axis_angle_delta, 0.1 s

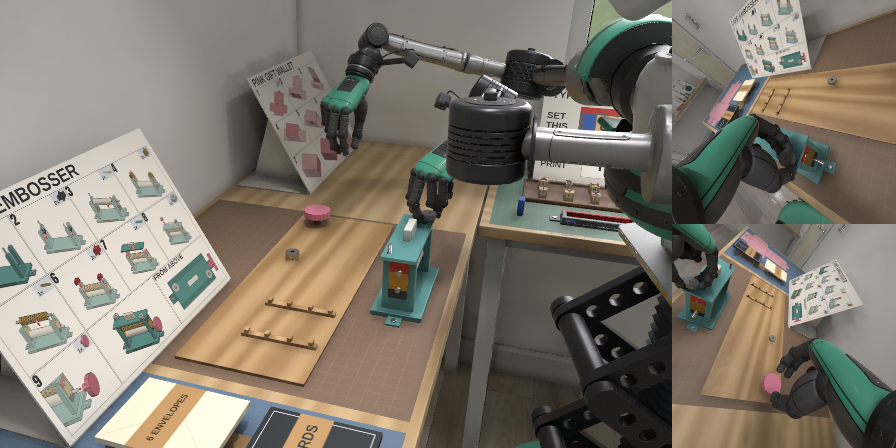R 552 -341 913, 0 1 -100, 50 87 1, 28, tips 15 25 124, 23 69 126, 6 68 126, -10 40 66, -21 39 60. L 393 -133 863, 1 1 -100, -79 -61 -1, 18, tips 15 -30 124, 24 -63 125, 6 -63 124, -10 -40 63, -21 -39 57. Base. Camera 459 859 1295, 9 -90 -42, -99 -10 1

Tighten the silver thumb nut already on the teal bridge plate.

right position: 0.0 0.0 0.0; gripper: 2.8; thumb: -0.1 -0.1 0.0; index: 0.0 0.0 0.0; middle: 0.0 0.0 0.0; ring: 0.0 0.0 -0.1; little: 0.0 0.0 0.0
left position: 0.0 0.0 0.0; rotation: 0.00 0.03 -1.00 17.5; gripper: 0.3; thumb: 0.1 -1.7 -0.6; index: -0.1 1.0 -0.3; middle: -0.1 0.8 -0.3; ring: 0.0 0.0 -0.2; little: 0.1 -0.1 -0.2
